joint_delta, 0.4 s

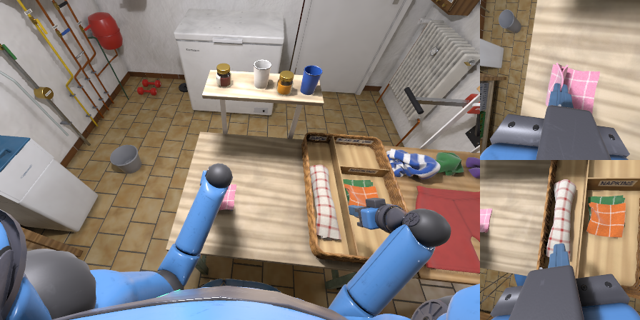R joints 36 -8 140 28 -110 -36, 392 -322 195, 50 18 -85, 27 -96 -4, 0. L joints -20 1 114 -21 -98 11, 491 153 105, 37 25 -89, 0 -96 -27, 2. Torso joints 702. Base. Head 6 54. Camera 103 7 818, 58 6 -81, 10 -99 0

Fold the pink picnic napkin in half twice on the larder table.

R500500500500500500503 L394535398353481551501 B500500500
